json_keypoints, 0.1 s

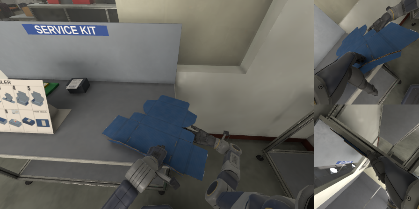R 510 -230 905, 34 58 74, 37 64 -68, 29, tips 55 104 74, 27 143 97, 4 154 102, -17 143 100, -39 120 88. L 332 -27 865, 4 -2 -100, -89 45 -4, 96, tips 15 12 123, 21 -106 124, 4 -105 126, -12 -106 122, -28 -104 103. Base. Camera 110 -4 1476, 71 -3 -70, -5 -100 0
{"right": {"points": [468.6, -299.8, 816.6, 500.5, -245.6, 921.7, 518.9, -214.1, 888.3], "thumb": [55.3, 103.9, 74.4], "index": [26.5, 143.2, 97.2], "middle": [4.4, 153.5, 102.0], "ring": [-17.5, 143.1, 100.1], "little": [-39.2, 120.4, 88.4]}, "left": {"points": [326.8, -25.6, 984.5, 280.0, -1.7, 862.0, 383.7, -53.3, 867.2], "thumb": [15.3, 12.5, 122.9], "index": [21.0, -106.2, 124.0], "middle": [4.0, -104.7, 125.6], "ring": [-12.5, -106.4, 121.6], "little": [-27.7, -103.7, 102.6]}, "base": [0.0, 0.0, 0.000]}

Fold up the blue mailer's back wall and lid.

{"right": {"points": [470.8, -299.0, 830.3, 502.7, -244.9, 935.5, 521.1, -213.4, 902.1], "thumb": [55.1, 104.0, 74.3], "index": [26.6, 143.1, 97.2], "middle": [4.4, 153.4, 102.2], "ring": [-17.8, 145.1, 96.9], "little": [-40.3, 122.9, 84.9]}, "left": {"points": [331.3, -27.0, 971.9, 278.3, -0.3, 852.5, 382.1, -52.3, 851.3], "thumb": [14.9, 12.7, 122.6], "index": [20.9, -106.2, 124.2], "middle": [4.0, -110.6, 126.7], "ring": [-12.4, -106.6, 121.5], "little": [-27.9, -104.8, 102.3]}, "base": [0.1, 0.0, 0.000]}
